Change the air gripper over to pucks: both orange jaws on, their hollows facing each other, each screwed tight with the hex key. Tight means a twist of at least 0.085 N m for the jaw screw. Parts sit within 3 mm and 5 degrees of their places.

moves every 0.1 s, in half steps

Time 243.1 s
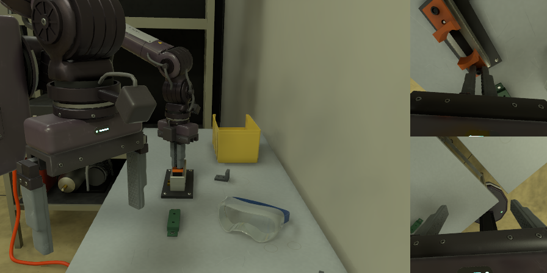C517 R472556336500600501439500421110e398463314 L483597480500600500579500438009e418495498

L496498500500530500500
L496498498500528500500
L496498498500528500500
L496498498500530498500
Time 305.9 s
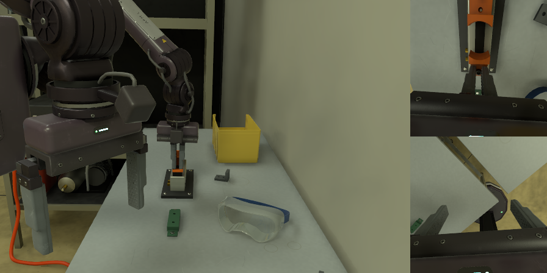C517 R471556336500600501439500421110e398464315 L483598480499600500600501497009e430474487

L498498500500530498500
L498498500500530500500
L498498498500530500500
L498498498500530500500
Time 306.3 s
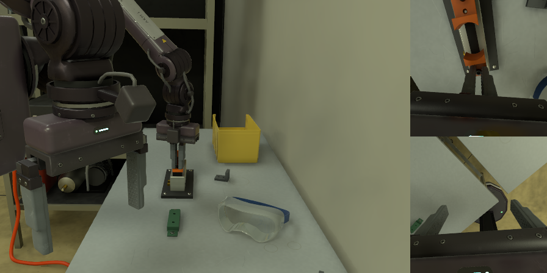C517 R472556336500600501439500421110e398464315 L483598480499600500596501472009e431473486

L498498498500530500500
L496498500500530500500
L496498500500530500500
L496498500500530500500
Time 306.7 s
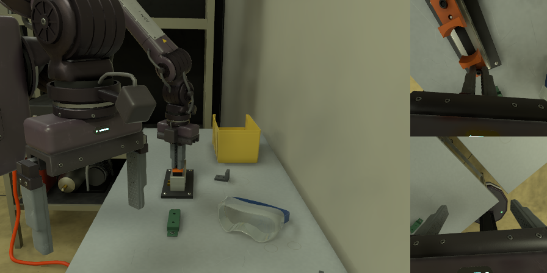C517 R472556336500600501439500421110e398464314 L483598480499600501587501450009e432472484

L496498500500530500500
L496498500500528500500
L496498500500528498500
L496498498500530500500
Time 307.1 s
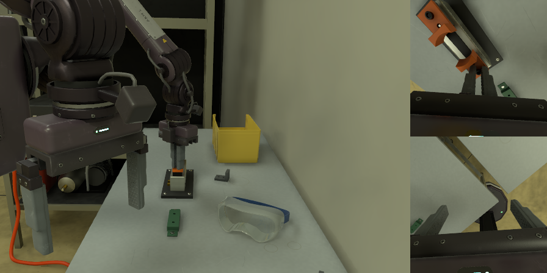C517 R472556336500600501439500421110e398464314 L483598480500600501573500432009e433470483

L496498498500530500500
L496498498500530500500
L498498500500530500500
L498498500500522500500
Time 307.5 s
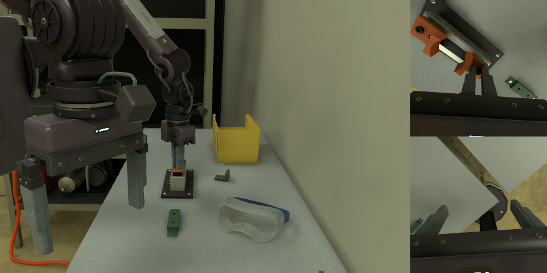C517 R472556336500600501439500421110e398464314 L483598480500600501555501417009e434469482

L498498500500510500500
hold
hold
L496498500500518500500
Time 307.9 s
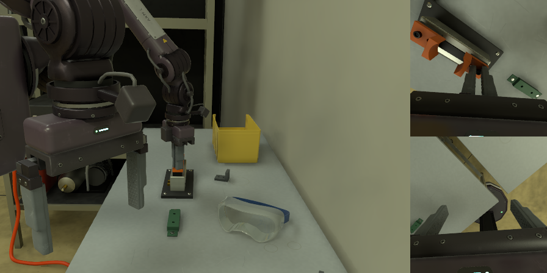C517 R472556336500600501439500421110e398464314 L483598480500600501551501414009e435469481

L496498500500550500500
L496498498500572500500
L496498498500578500500
L496498498498578500500
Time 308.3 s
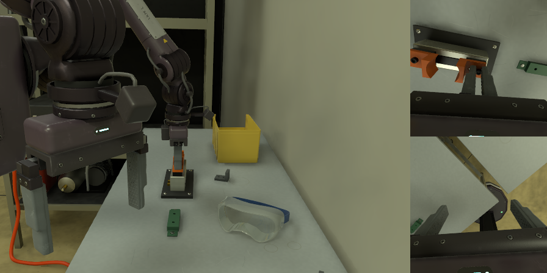C517 R472556336500600501439500421110e398464314 L483598479500600501506501400009e437466478

L496498500498578500500
L498498500500578500500
L498498500500578500500
L498498500500578500500
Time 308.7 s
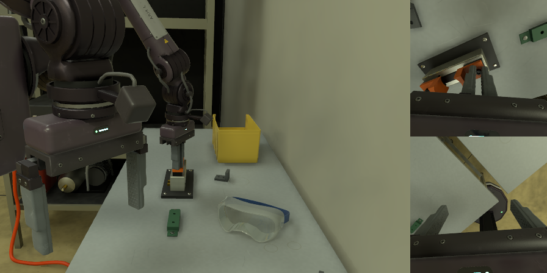C517 R471556336500600501439500421110e398464314 L483598479500600500448500415009e441464475

L496498500500578500500
L496498500500578500500
L496498500500578500500
L498498500500578500500
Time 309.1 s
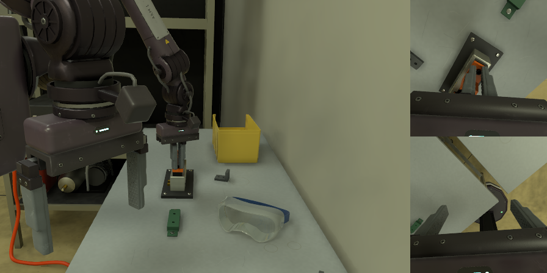C517 R472556336500600501439500421110e398464315 L483598479500600500409500460009e444462470

L498498500500578500500
L498498500500578500500
L498498500500560500500
L498498500500528500500
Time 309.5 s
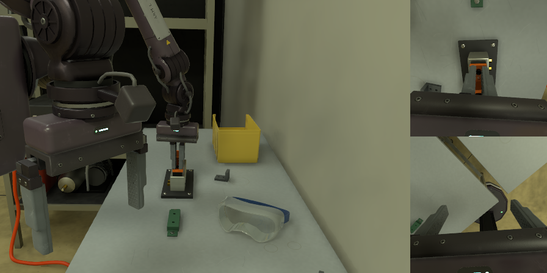C517 R471556336500600501439500421110e398464315 L483598479500600500400500509009e448461466

hold
hold
L498498500500500500507
hold
hold
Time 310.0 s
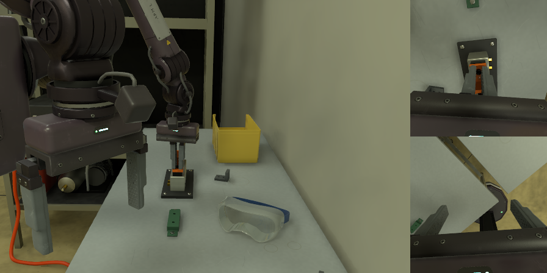C517 R471556336500600501439500421110e398464315 L483598479499600500401499516009e448461466

hold
hold
hold
hold
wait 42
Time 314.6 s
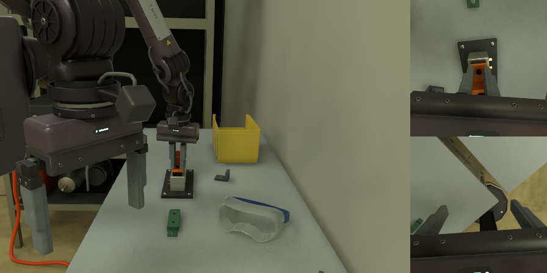C517 R472556336500600501439500421110e398464314 L483598479499600500401499516016e448460466

L496498500500516500500e483510523
L496498500500532500500e480510525
L498498500500538498500
L498498500500538500500e502502502
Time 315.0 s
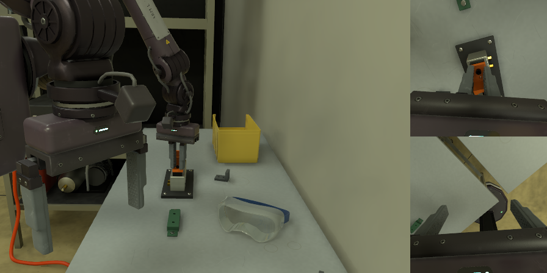C517 R471556336500600501439500421110e398464314 L482598479500600500406500535016e446461469

L498498498500538500500
L498498498500534500500e502502504
L496498500500520500500
hold
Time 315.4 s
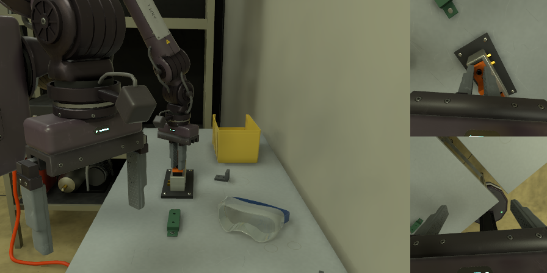C517 R472556336500600501439500421110e398463314 L483598479499600500417500556016e445462469

hold
hold
L498498498500500500497
hold
hold
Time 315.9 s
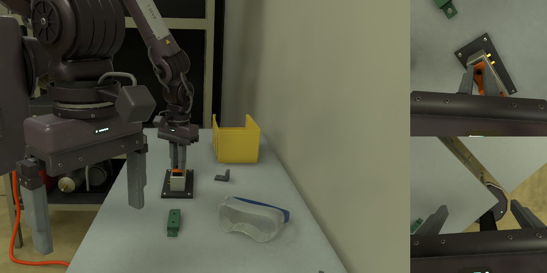C517 R472556336500600501439500421110e398464314 L482598479499600500417500556013e446462469

L496498500500500500497
hold
L498500500500500500497
hold
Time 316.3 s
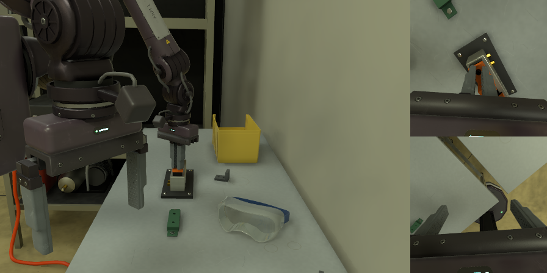C517 R471556336500600501439500421110e398463314 L482598479499600500417499556009e446462469

hold
L498498500
hold
hold
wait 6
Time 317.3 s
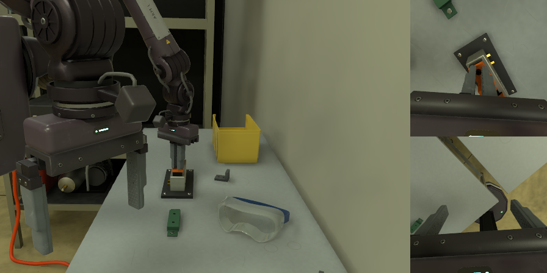C517 R471556336500600501439500421110e398464315 L482598479499600499417499556009e446462469

hold
hold
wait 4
L498500500500502498500
L498500500500504498500
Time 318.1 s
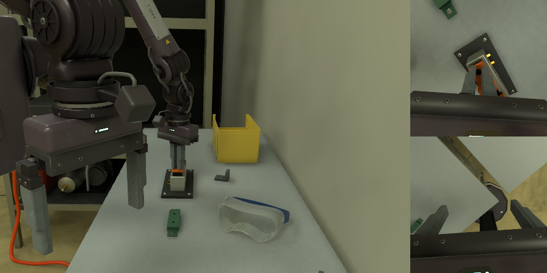C517 R471556336500600501439500421110e398463315 L482598479499600499418500557009e446462469

hold
hold
hold
hold
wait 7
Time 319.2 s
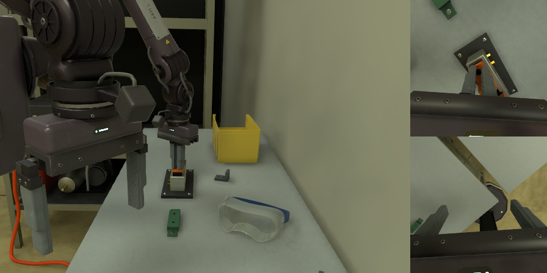C517 R471556336500600501439500421110e398464315 L482598479499600499418500558009e446462469

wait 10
L498498500
hold
hold
hold
hold
L498500500
hold
hold
hold
hold
hold
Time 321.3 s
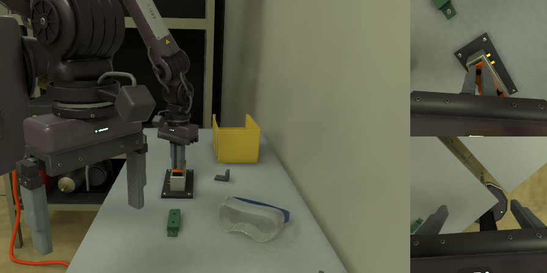C517 R471556336500600501439500421110e398464315 L482598479499600499418500558009e446462469

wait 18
L498498500
hold
hold
hold
hold
L498498500500500500507
hold
hold
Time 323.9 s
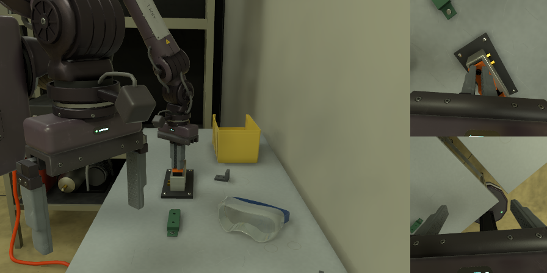C517 R471556336500600501439500421110e398464315 L482598479499600499418500558009e446461469

hold
hold
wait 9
L496498498500494500500
L496498500500478500500
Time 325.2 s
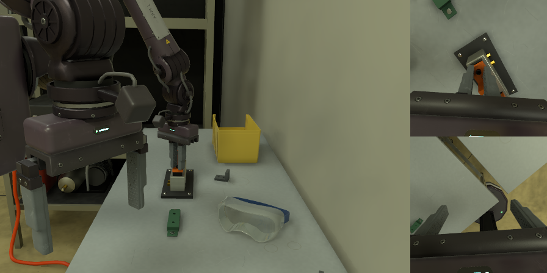C517 R472556336500600501439500421110e398464314 L482598479499600499417500556016e445461469

L498498500500466500500
L498500500500462500500
L498498500500460498500
L498498500500460498500
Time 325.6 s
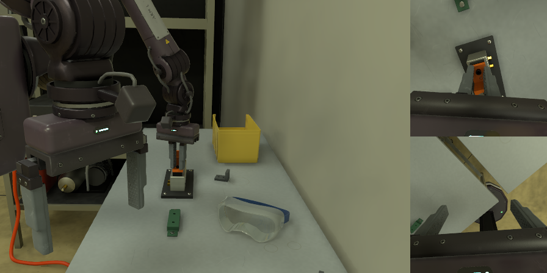C517 R472556336500600501439500421110e398464314 L483598479500600499405500531016e443462471

L496498500500468500500
L496498500500484500500
hold
hold
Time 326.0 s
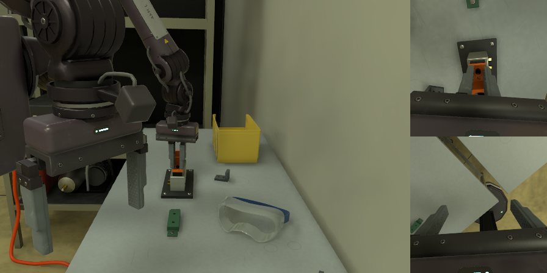C517 R472556336500600501439500421110e398464314 L482598479500600499401500516016e442463472

L500498498
hold
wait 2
L496500500500500500497
hold
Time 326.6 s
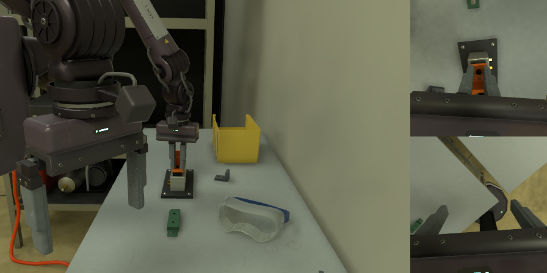C517 R472556336500600501439500421110e398464314 L483598479500600499401500516016e443463472

L498498500
hold
hold
L498498500500500500497
